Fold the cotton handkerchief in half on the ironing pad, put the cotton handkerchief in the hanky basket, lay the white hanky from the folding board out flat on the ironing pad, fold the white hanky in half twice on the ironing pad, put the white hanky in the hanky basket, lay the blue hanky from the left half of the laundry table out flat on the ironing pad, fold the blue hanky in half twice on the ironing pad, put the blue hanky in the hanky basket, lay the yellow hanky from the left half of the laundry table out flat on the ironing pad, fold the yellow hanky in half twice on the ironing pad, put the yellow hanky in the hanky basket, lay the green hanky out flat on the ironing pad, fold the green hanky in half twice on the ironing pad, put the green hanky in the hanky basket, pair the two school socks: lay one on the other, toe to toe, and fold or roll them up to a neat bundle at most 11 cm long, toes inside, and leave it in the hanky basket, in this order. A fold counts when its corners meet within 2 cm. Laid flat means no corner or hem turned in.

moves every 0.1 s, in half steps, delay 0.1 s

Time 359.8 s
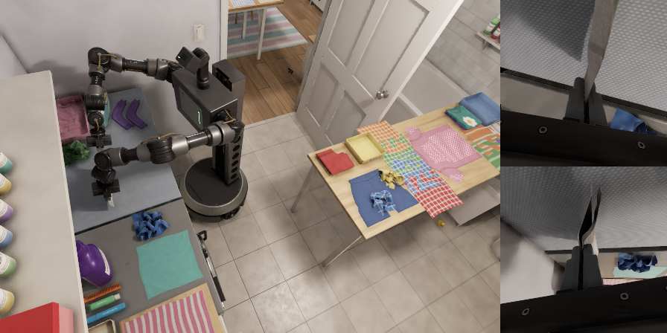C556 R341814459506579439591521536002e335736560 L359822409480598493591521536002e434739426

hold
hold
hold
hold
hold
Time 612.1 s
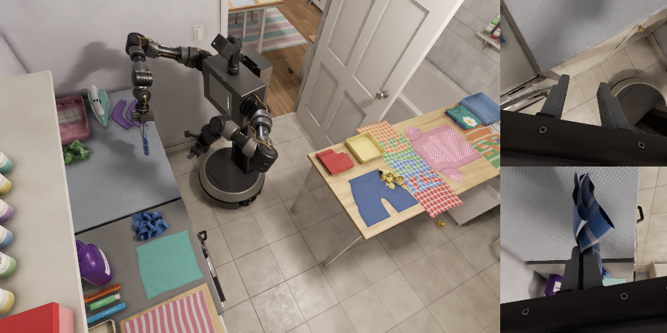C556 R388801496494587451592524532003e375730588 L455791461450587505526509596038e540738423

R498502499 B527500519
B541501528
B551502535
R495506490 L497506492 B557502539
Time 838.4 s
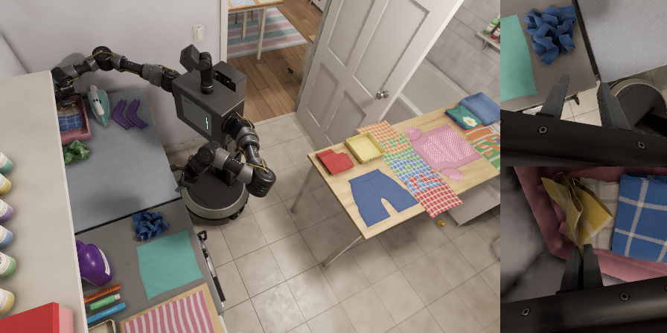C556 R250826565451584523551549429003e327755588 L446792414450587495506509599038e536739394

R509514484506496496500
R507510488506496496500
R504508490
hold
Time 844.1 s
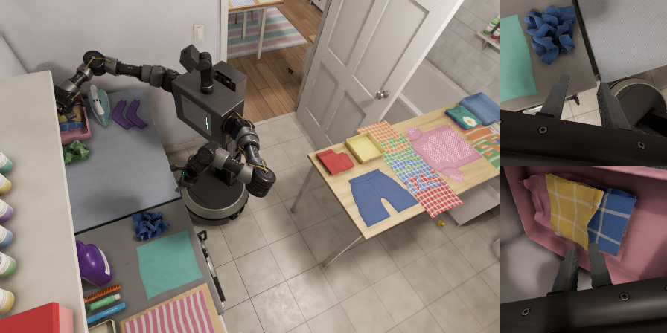C556 R267820542456583533558555440018e327743566 L446792414450587496506509599038e536739394

R557460525488500489500e521452567
R553464525490498492500e521460559
R547466522490498492500e520466549
R535474516492500494500e516474539
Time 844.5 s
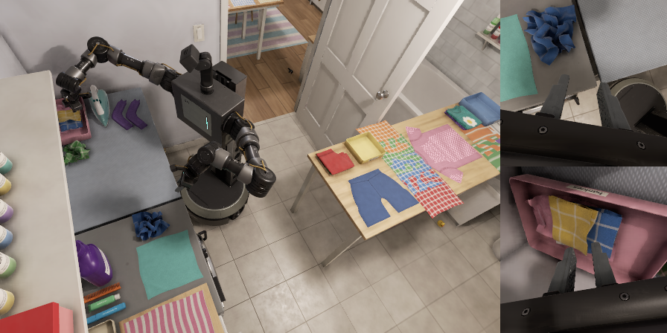C556 R280810547461589524562545436022e332731582 L446792414450587496506509599038e536739394

R523484511496500496500e511484525
R512494505498500498500e506492510
R504498502
hold
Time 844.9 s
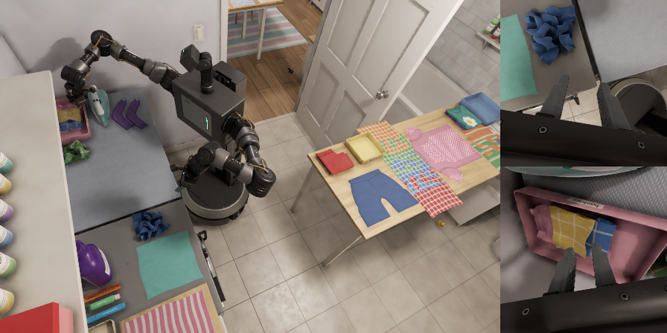C556 R284807549463591521564541435022e334729586 L446792414450587496506509599038e536739394

hold
hold
R494504500502492496506
R486512499506484492516
R478520501509474488500
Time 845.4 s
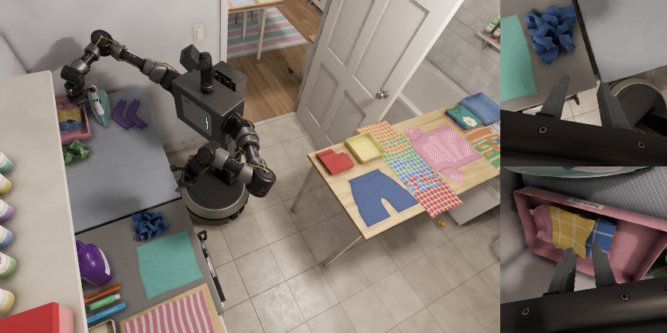C556 R284807549464591521565541436022e334729586 L446792414450587496506509599038e536739394

R474524501511468485519
R474524503511466483500
R474524501511464483509
R474526503511464485500
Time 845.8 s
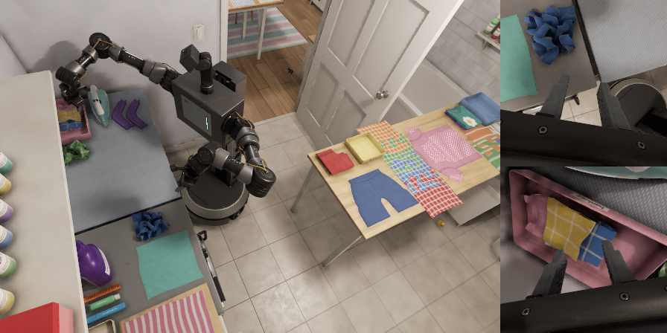C556 R279812549469593521581537454048e332731583 L446792414450587496506509599038e536739394

R474526503511464485511
R474526503511464485500
R472526501511464485505
R474526503509466484500
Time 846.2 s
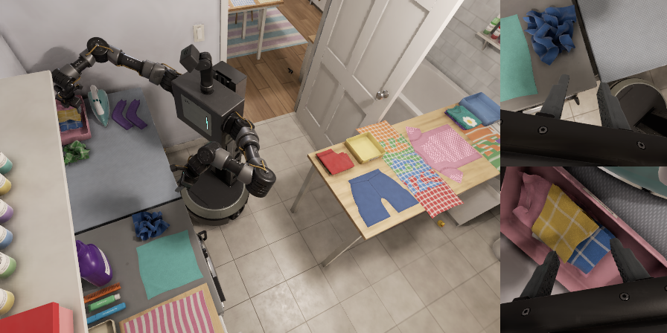C556 R273817549475595520594529480068e330734577 L446792414450587495506509599038e536739394

R474528501507464484504e487532471
R474530501505464484500e487540475
R474532503503464482503e487546471
R474532503501464482500e490540463
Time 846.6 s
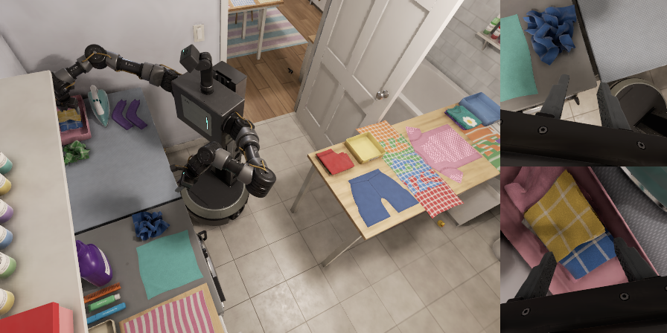C556 R267824550482596520598516509080e327743569 L446792414450587496506509599038e536739394

R474532501501464484500e492542460
R476528501501466486500
R480526503501470486504
R484520501501476488500
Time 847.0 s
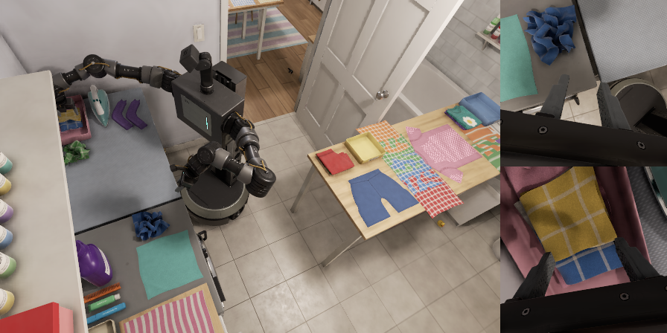C556 R263830550489598517595506530080e326749562 L446792414450587495506509599038e536739394

R488514499500484492500
R494510500500492498500
R498510500
R500512500
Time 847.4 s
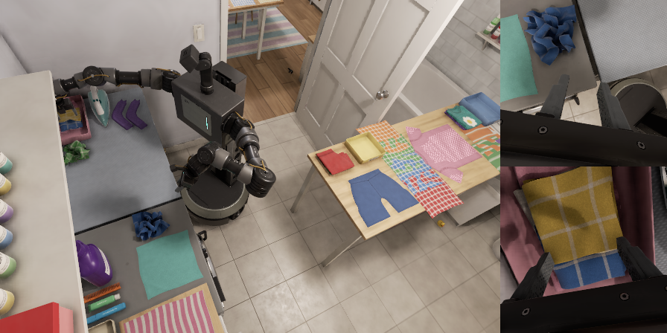C556 R260833550493598516591500542084e326755553 L446792414450587496506509599038e536739394

R502518498500500500500
R502520498
R500522498
R500520498
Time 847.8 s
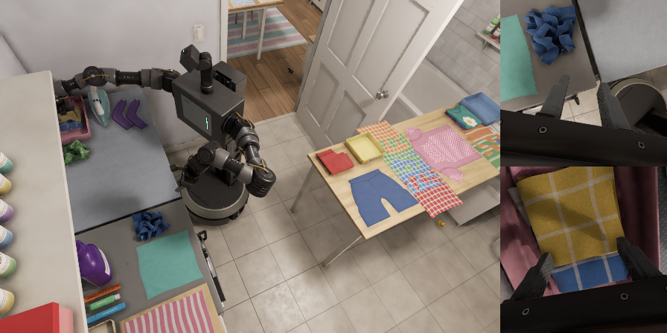C556 R260837550493598516591500542084e325758554 L446792414450587496506509599038e536739394

R502518496
R502518496e498516498
R502516496e500520494
R502512498
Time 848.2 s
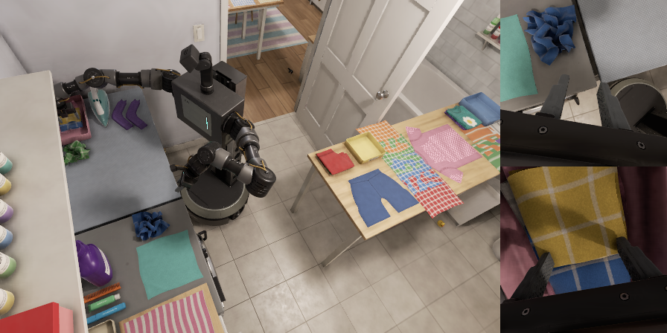C556 R261841550493598516591500542084e325760553 L446792414450587496506509599038e536739394

R502508498
hold
R500502500
hold
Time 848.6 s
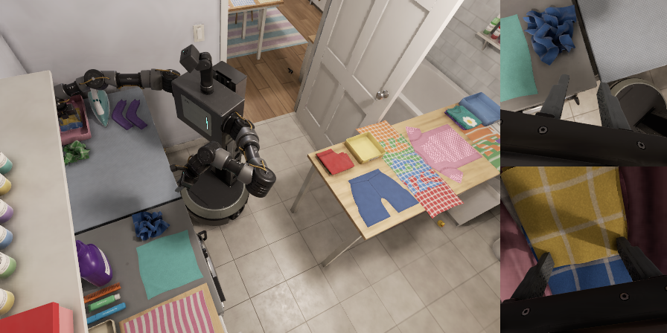C556 R261842549492598516591500542084e325762553 L446792414450587496506509599038e536739394

hold
hold
R502484500
R502464498500500500495
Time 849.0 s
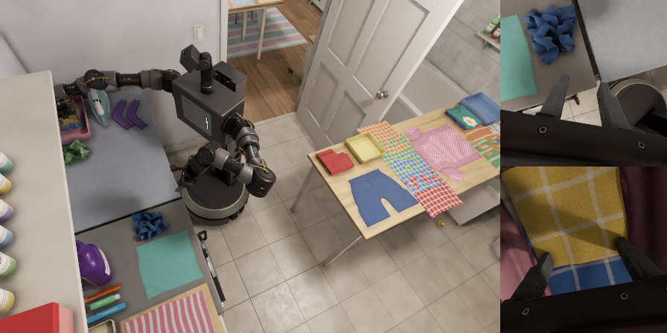C556 R261842549492598516591500542084e325762553 L446792414450587496506509599038e536739394

R507444484502498500500
R513434471504498502495
R518434455506496504495
R523440449506496506500
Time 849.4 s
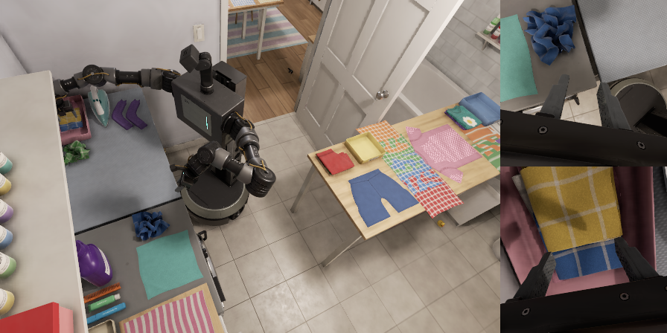C556 R263829544490598518590501544079e326752552 L446792414450587496506509599038e536739394

R525452443506498506500
R529462437506498504495
R533474432504498504500
R536484428504498504495
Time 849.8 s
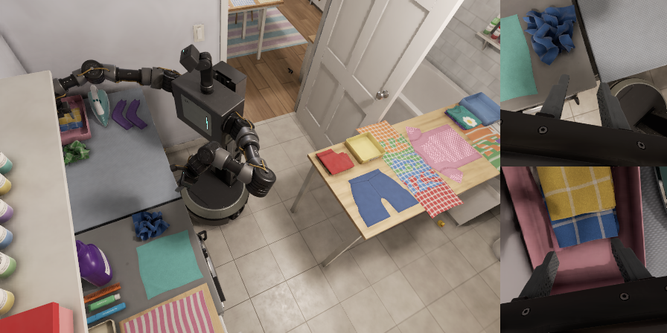C556 R267821533487597521589503545070e328747550 L446792414450587495506509599038e536739394

R538490428504498504500
R538492428502500504495
R538492428502500504500
R538490428502498504495
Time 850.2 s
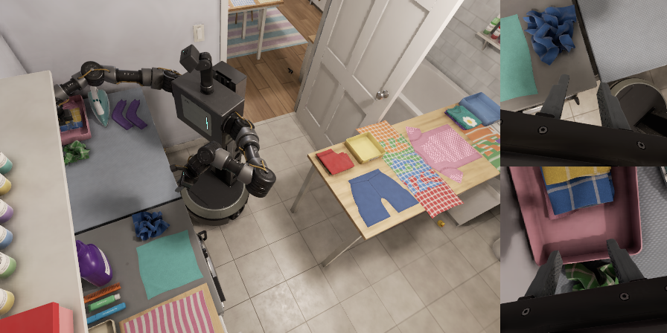C556 R275819518483596523589505546060e330744543 L446792414450587496506509599038e536739394

R538490426502498504500
R536492428502500504495
R538494428502500504500
R536494428502498502495
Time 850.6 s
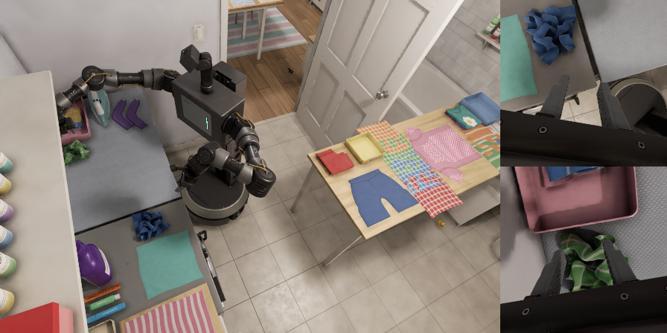C556 R282817502480595524588507546050e334741532 L446792414450587496506509599038e536739394

R536498428502498502500
R536506428502498504495
R531522431
R527536435
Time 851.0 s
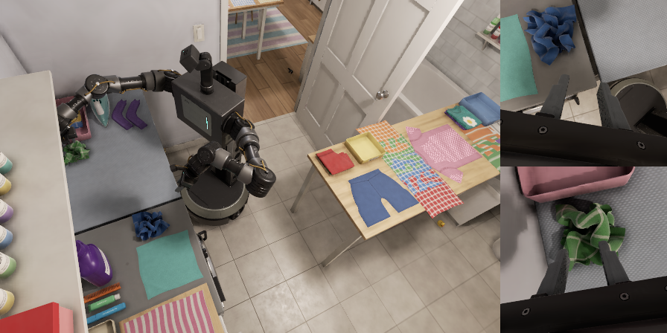C556 R289818487477594525588508548040e341742518 L446792414450587496506509599038e536739394

R523544443
R518542451500500500494e539546440
R514532463e534534454
R509522474e524526469
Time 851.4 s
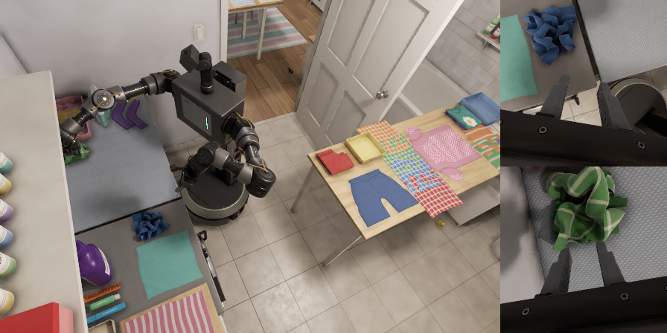C556 R294826476478594526588508548034e348751505 L446792414450587496506509599038e536739394

R505510488e513514485
Re502504496
hold
hold
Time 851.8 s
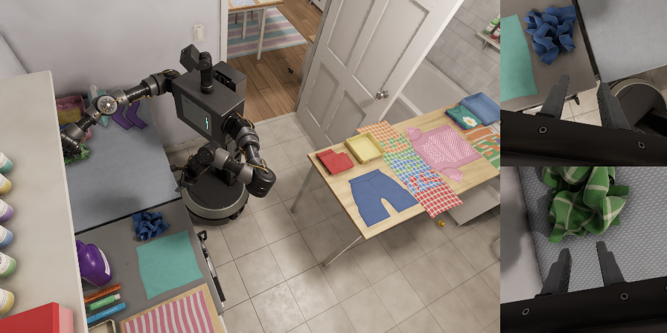C556 R295828474477594525588508548034e352755501 L446792414450587496506509599038e536739394

R500498500
hold
hold
R494506504500496500500
R490512506500490500500
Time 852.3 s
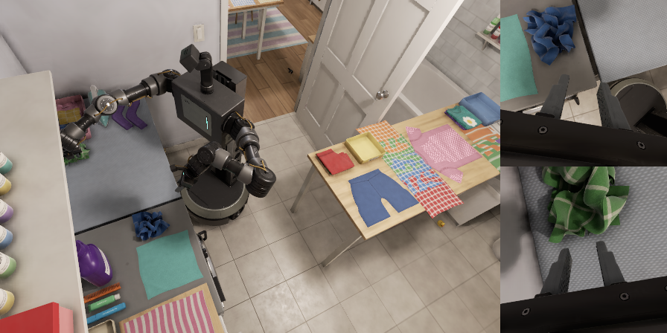C556 R295828474477594525588508548034e352754501 L446792414450587496506509599038e536739394

R484518507500484500500
R480522509500480500500
R478524509500478500500
R480526509500480500500
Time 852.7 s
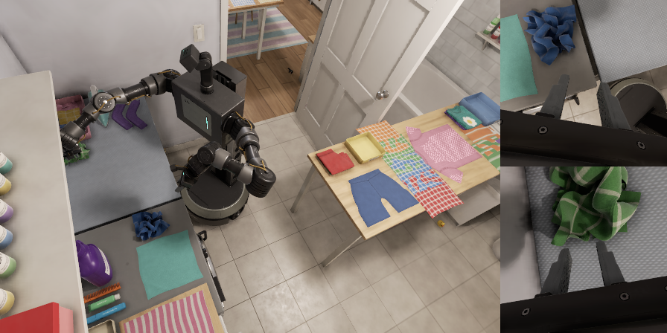C556 R291832475474594523581508558034e347754506 L446792414450587496506509599038e536739394

R482526509498482500500
R484528509498486502500
R486528507
R488530505500496500500
